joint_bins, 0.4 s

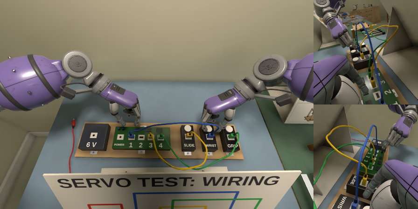R joints 103 65 -111 108 128 -57 -60, 310 -181 901, -41 4 -91, 3 100 3, 14, tips 16 27 124, 15 68 125, 6 44 72, -10 40 66. L joints 73 52 -71 108 109 -67 -41, 326 90 908, -40 -8 -91, -1 100 -8, 14, tips 15 -26 124, 15 -67 125, 7 -43 74, -10 -40 66. Torso joints 468. Base. Head 0 59. Camera 137 0 1340, 52 0 -86, 0 -100 0

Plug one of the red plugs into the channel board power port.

135 129 135 127 131 117 134 36 128 128 128 128 128 128 128 128 129 128 128 128 128 128 128 128 128 128 128 38 128 128 128 128 128 128 128 128 128 128 128 128 128 128 128 128 128 128
